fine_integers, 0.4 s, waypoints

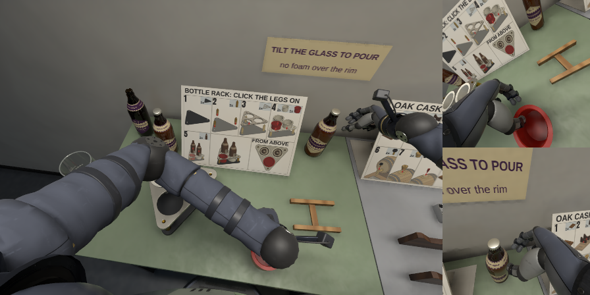R 657 -329 1067, 27 46 -85, 87 -50 0, 31, tips 15 24 125, 24 69 126, 7 70 125, -10 40 66, -21 40 59. L 297 -93 956, -15 -8 -99, -97 -17 16, 31, tips 15 -24 124, 24 -69 125, 7 -70 126, -10 -40 66, -22 -39 59. Base. Head 9 54. Camera 122 11 1599, 57 9 -81, 15 -99 0
65667,-32902,106732,-24098,-13939,-6923,3092,1519,2388,12460,2355,6950,12567,676,7011,12544,-969,4041,6591,-2096,3960,5943,29746,-9318,95560,22903,-19134,-939,3073,1471,-2366,12418,2384,-6918,12523,659,-6961,12560,-1031,-4001,6590,-2181,-3941,5925,0,0,0,1542,9497

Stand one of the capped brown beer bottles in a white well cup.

65603,-32889,106725,-24105,-14124,-6826,3081,1527,2500,12403,2355,6933,12564,673,6995,12539,-971,4043,6606,-2072,3955,5935,29878,-9320,92570,22907,-19132,-929,3106,1486,-2359,12408,2434,-6987,12512,678,-6982,12587,-1036,-3994,6593,-2132,-3963,5876,0,-1,-3,1464,9483
